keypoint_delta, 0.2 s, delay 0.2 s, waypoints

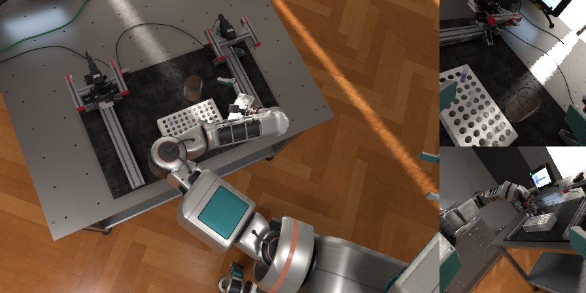R 757 950 204, -96 7 27, 27 39 88, 144. L 108 1080 465, -69 56 46, 39 -24 89, 144. Camera 1300, 13 95 27, 99 -13 0

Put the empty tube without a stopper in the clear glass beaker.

R500500500 L530533502516529493484479499
